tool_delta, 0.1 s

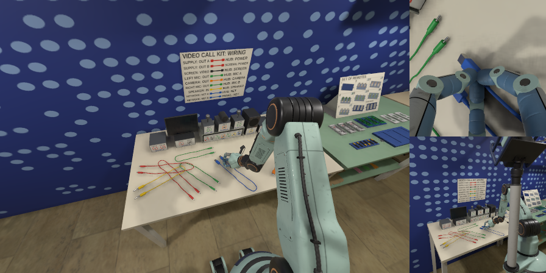R 131 716 526, -46 69 56, 44 72 -54, 1, tips 0 -9 147, 8 3 143, -8 3 143. Base. Head -14 44. Camera 731, 0 69 72, 100 0 0

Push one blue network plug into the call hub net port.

R500501501500500500499t500499500i492497496m507498496 B500500500
